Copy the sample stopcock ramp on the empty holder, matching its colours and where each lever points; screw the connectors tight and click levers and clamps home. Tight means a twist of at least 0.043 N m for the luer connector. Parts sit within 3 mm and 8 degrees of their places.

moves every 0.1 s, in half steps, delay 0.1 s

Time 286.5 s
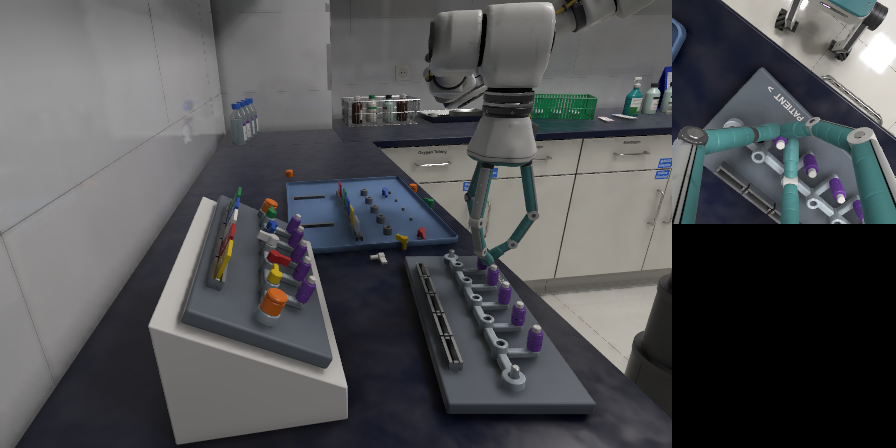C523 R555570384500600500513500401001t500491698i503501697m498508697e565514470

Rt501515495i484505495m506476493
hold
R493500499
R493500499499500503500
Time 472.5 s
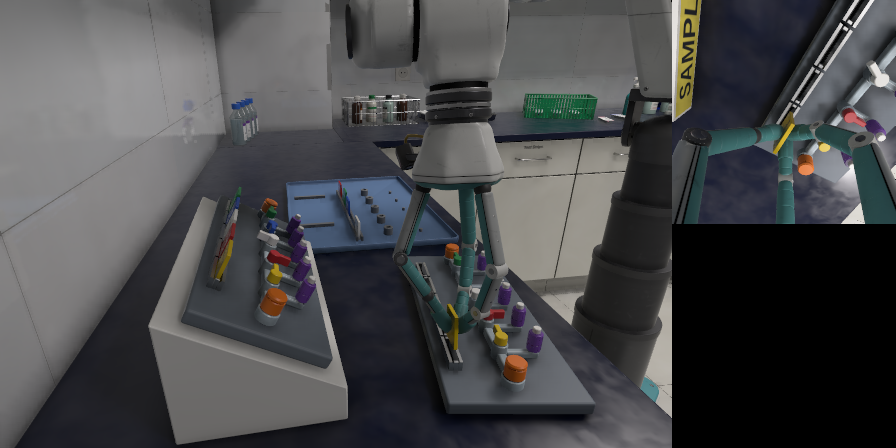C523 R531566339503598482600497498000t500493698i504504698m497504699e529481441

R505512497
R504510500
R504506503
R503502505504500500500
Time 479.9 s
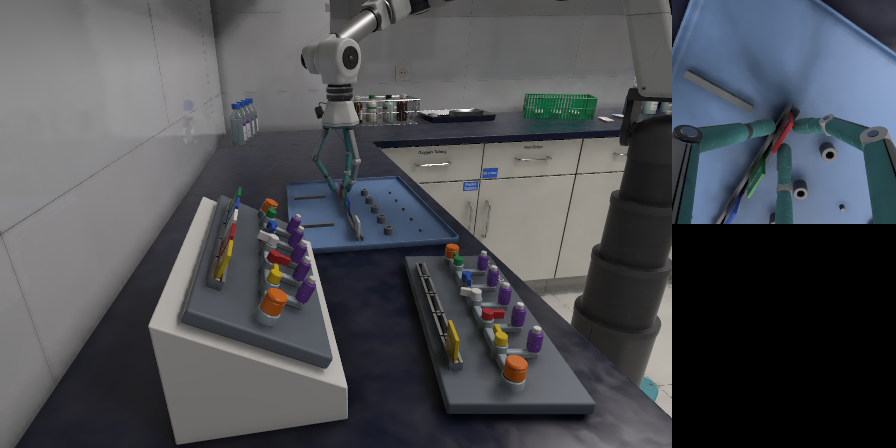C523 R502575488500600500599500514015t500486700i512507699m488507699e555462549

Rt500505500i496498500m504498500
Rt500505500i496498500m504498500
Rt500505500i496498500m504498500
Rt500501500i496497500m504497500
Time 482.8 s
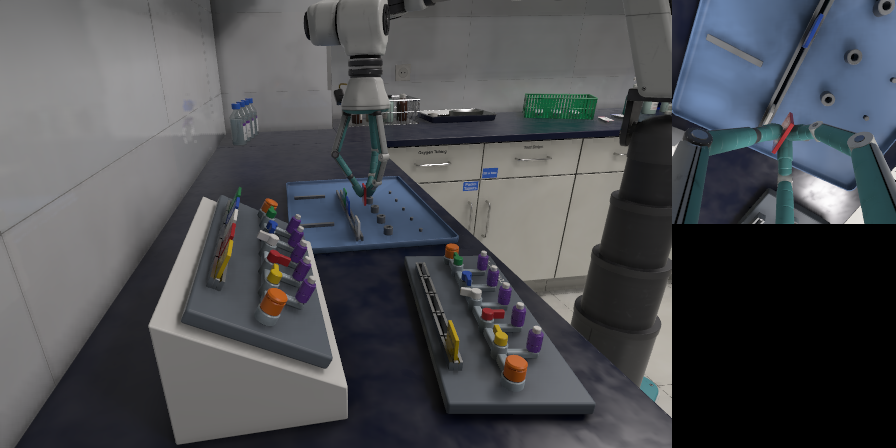C523 R515560428501600492600500507000t500493699i503504698m496503698e529468516

R541490326493504499500
R541488326493506499500
R542488328493506499500
R542490328493506499500
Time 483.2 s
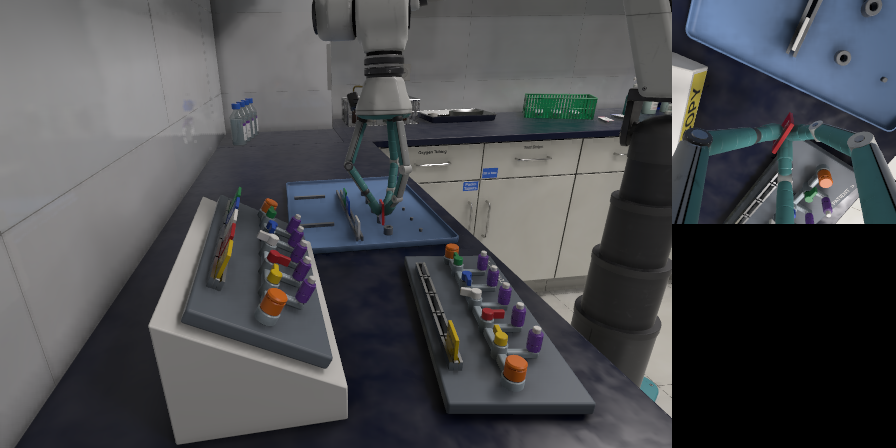C523 R521559401501599489600499504000t500493699i503504698m496503698e522470493

R542492328493506499500
R541496326493506499500e498510345
R540500329493506499500e508512347
R538510342493504499500
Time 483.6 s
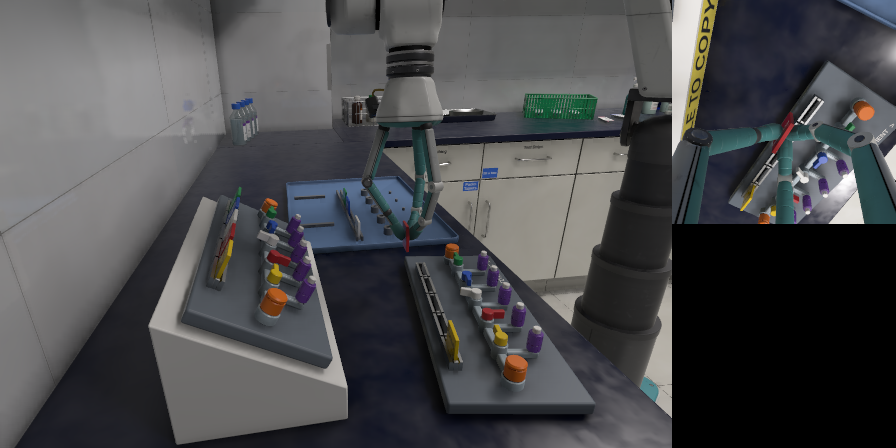C523 R526558374502599486600498501000t500493699i503504698m496503698e521472468

R533522362494504501500
R526538403494504501500
R517546440
R509536472
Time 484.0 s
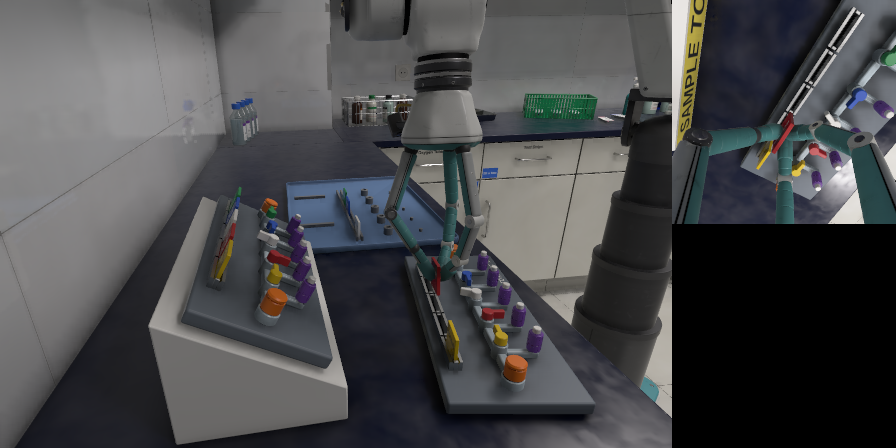C523 R531562353502599484600498499000t500493699i503504698m496503698e524476452

R504522491
hold
hold
hold
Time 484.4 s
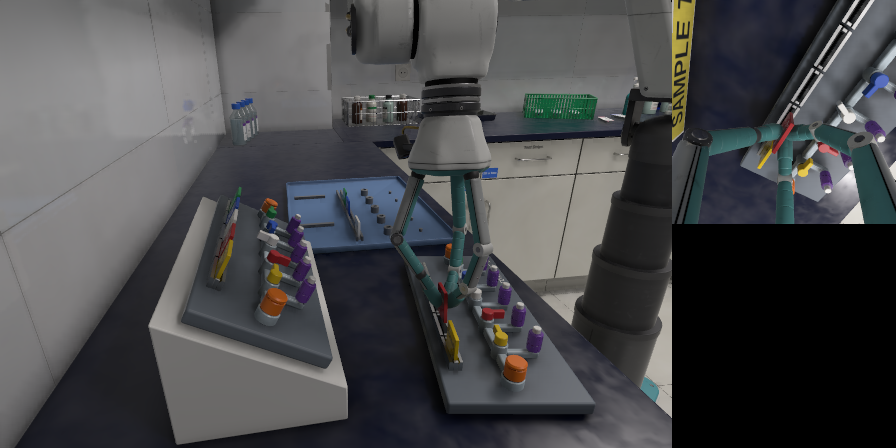C523 R531566351501599483600498498000t500493699i503504698m496503698e525478451

hold
R505502497
R507508496501498502500
R507512496
R505514497
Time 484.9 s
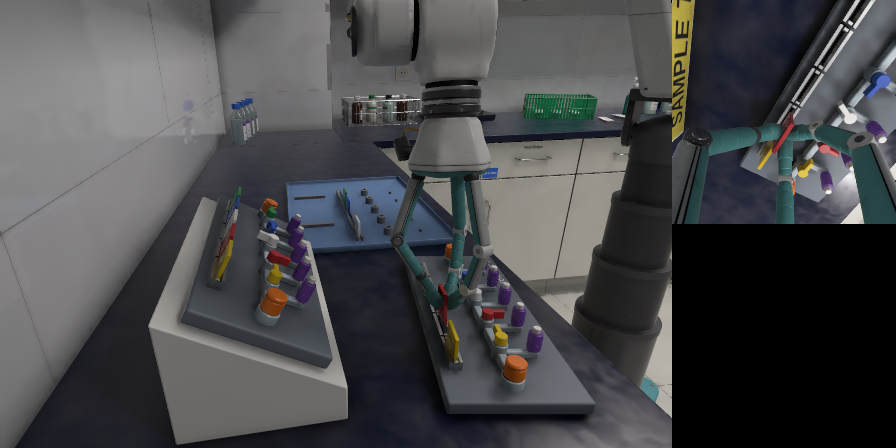C523 R532567350501599483600499499000t500493699i503504698m496503698e525478450

R504510500
R504506503
R504502503503500501500
R504500503509500500500
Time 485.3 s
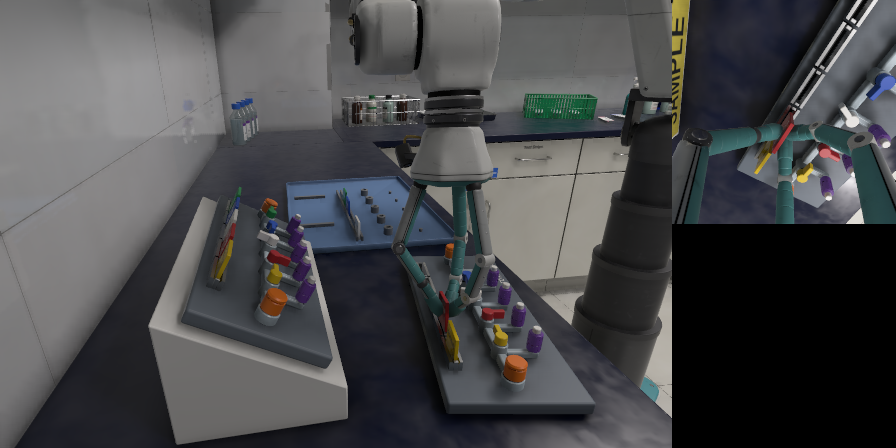C523 R532569350501599483600499499000t500493699i503504698m496503698e525479450

R503502496519500501500
R502504492527500499500
R503506489523500501500
R504508491
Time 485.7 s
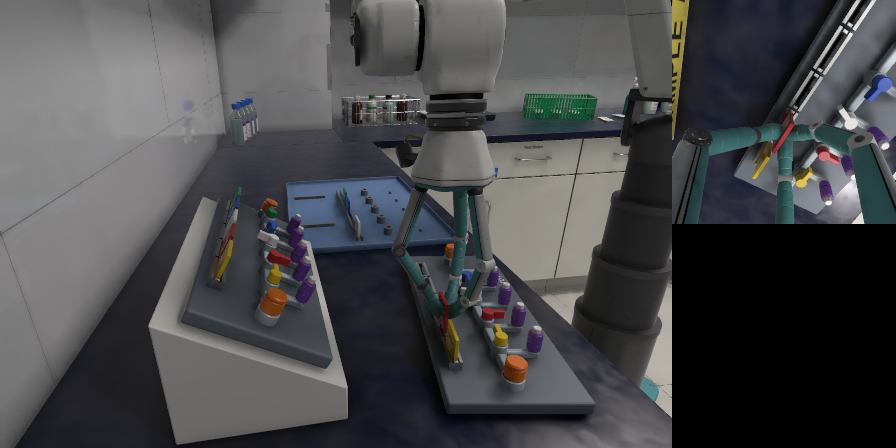C523 R532570351501600492600499499000t500493699i503504698m496503698e528478442

R503508498505500502500
R503510501498500501500
R503508501496500500500
hold
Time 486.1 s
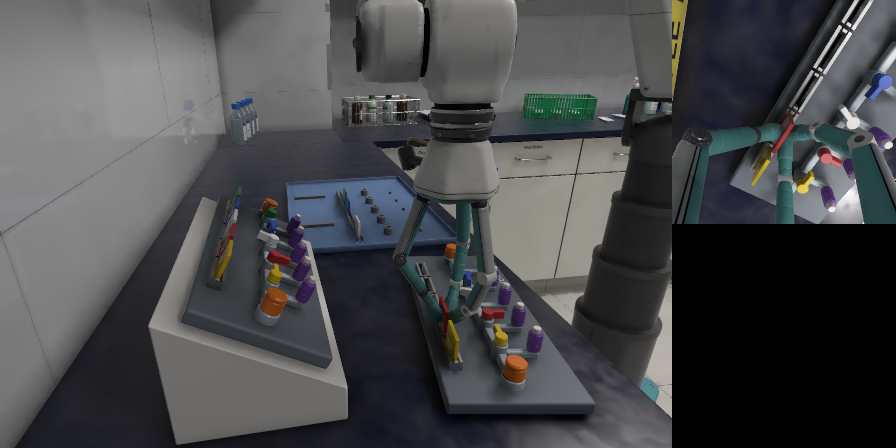C523 R532572350501600496600499499000t500493699i503504698m496503698e529479440

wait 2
Rt500520491i476485487m524485487
Rt500507498i492495497m508495497
Rt500499500i501500500m499500500
Rt500499500i501500500m499500500
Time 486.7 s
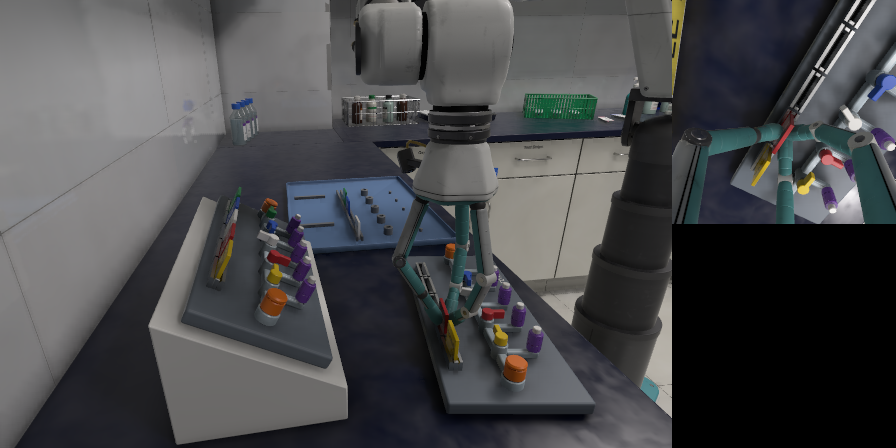C523 R532572350501600495600499499000t500492699i504504699m496504699e528479441

Rt500498500i501500500m499500500
Rt500498500i501500500m499500500
Rt500495500i506503500m494503500
Rt500492500i508504500m492504500
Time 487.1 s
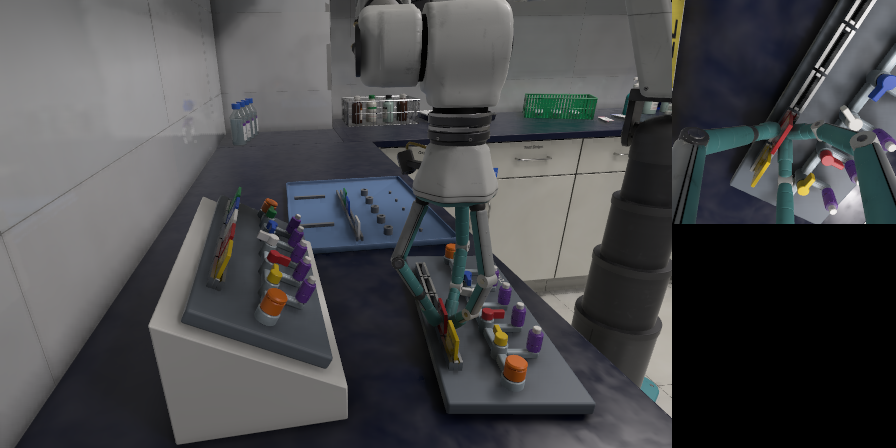C523 R532572350501600495600499499005t500488699i506505699m493505699e528479441

Rt500495500i509504500
Ri508503500m496501500
Ri506502501
Ri501500500
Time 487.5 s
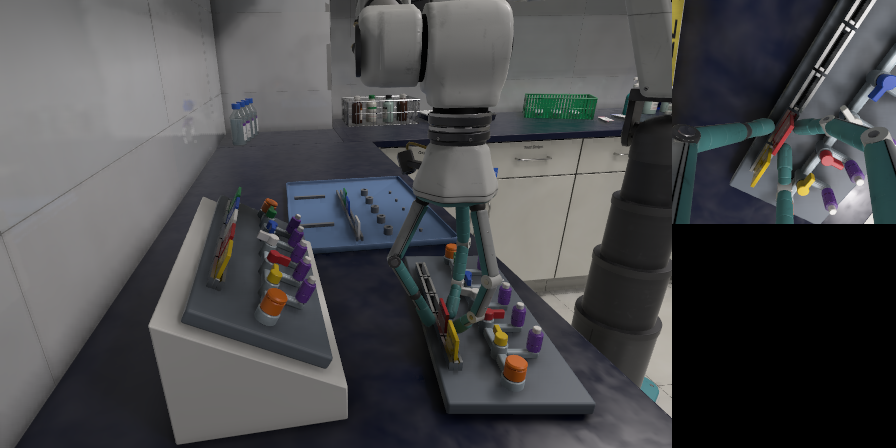C523 R532572350501600495600499499023t500482699i516510699m486509699e528479441

Ri498499500
Ri498499500
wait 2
R501472506
R497448520
R485434556501498502500
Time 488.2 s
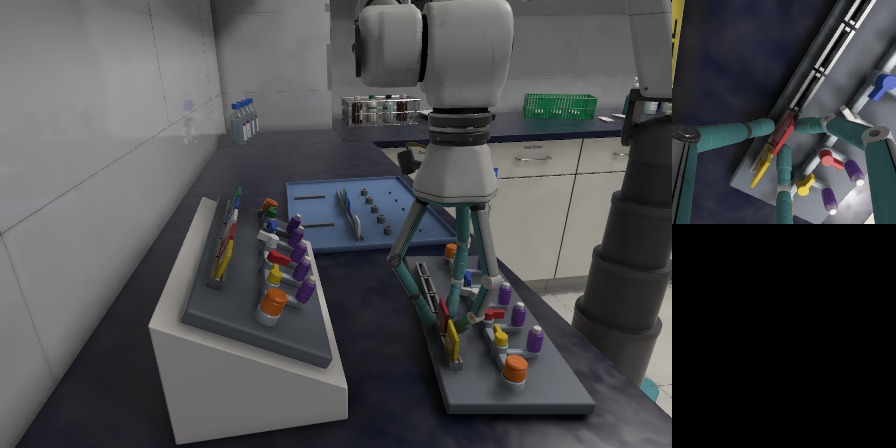C523 R532571350501600495600499499022t500482699i515509699m485508699e528478442

R475438599503494501500
R464454637503492501500
R458468659504492500500
R455478667504492500500
